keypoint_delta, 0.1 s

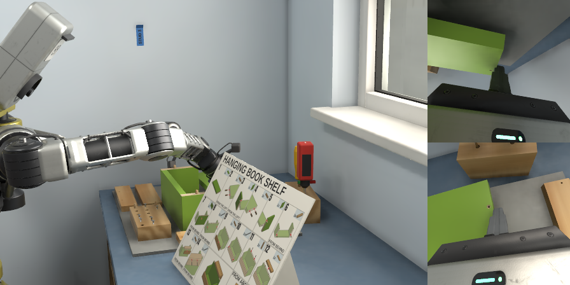R 77 548 1708, 66 74 15, 25 -3 -97, 0. L -16 543 2009, 68 70 22, -28 -3 96, 0. Base. Camera 613, -1 22 98, 100 3 0

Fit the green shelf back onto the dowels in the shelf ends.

R490459511496499513498501514 L505461488506500490505499489 B500500500
